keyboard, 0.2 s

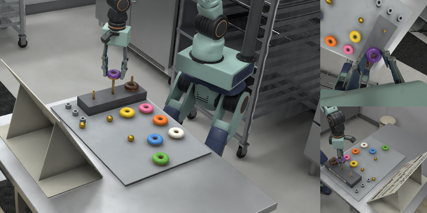R -83 953 1775, 0 100 0, -98 0 17, 53. Base. Camera 1098, 5 52 85, 100 -9 0

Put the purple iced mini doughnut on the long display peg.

> f12 x1
